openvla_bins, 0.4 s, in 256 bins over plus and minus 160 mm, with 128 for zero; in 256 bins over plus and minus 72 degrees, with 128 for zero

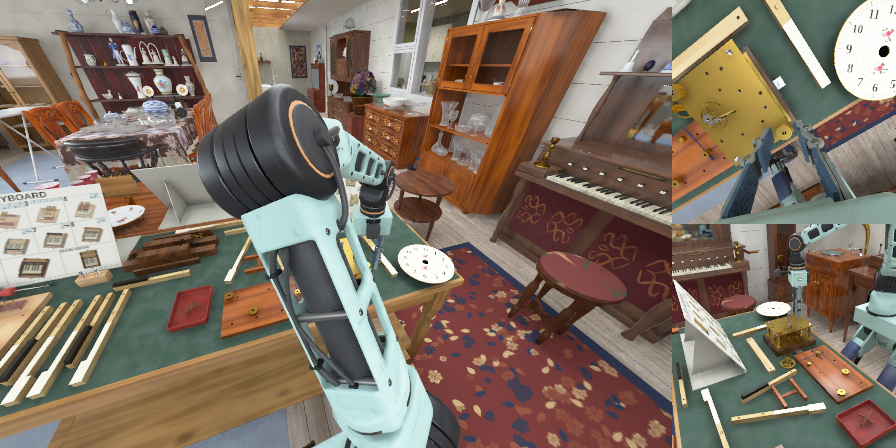R 92 113 672, 0 82 58, 100 0 0, 39. Base. Camera 603, 0 -81 -58

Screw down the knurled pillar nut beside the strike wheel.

128 127 128 128 89 101 72 128 128 128
